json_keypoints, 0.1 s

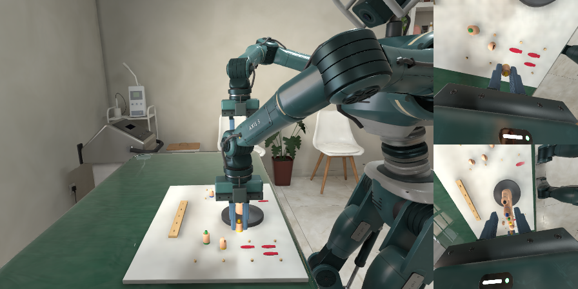R 445 -21 267, 0 1 -100, -100 -1 0, 35. L 461 193 98, 0 0 -100, -100 -3 0, 18. Base. Camera 478 810 452, 5 -97 -24, -100 -4 -4
{"right": {"points": [445.2, -21.7, 387.3, 473.2, -20.8, 267.3, 417.8, -21.2, 267.2]}, "left": {"points": [460.3, 192.9, 218.1, 441.9, 192.3, 98.0, 479.5, 193.6, 98.1]}, "base": [0.0, 0.0, 0.000]}

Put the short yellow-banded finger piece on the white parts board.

{"right": {"points": [444.7, -11.1, 388.3, 472.6, -9.9, 268.3, 417.2, -10.3, 268.2]}, "left": {"points": [460.8, 197.0, 181.1, 446.6, 196.5, 61.0, 476.2, 197.5, 61.2]}, "base": [-0.1, -0.1, 0.000]}
